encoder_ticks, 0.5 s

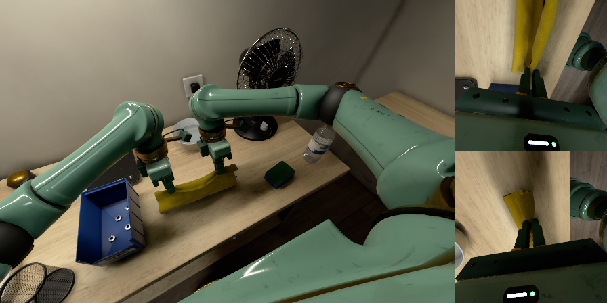R joints 77 34 -84 103 125 -116 17, 400 -138 113, -21 0 -98, -98 0 21, 8. L joints 65 10 -67 91 125 -139 38, 399 12 116, -21 -1 -98, -98 0 21, 6. Torso joints 403. Base. Head -25 50. Camera 115 -33 556, 58 -27 -77, -42 -91 0
2925,2440,1095,3221,3473,734,2238,8,2782,2163,1284,3080,3474,463,2476,6,403,0,0,2048,1763,2616

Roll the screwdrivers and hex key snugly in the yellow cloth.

2940,2423,1095,3167,3506,716,2213,7,2799,2149,1290,3027,3491,457,2449,7,403,0,0,2048,1764,2616
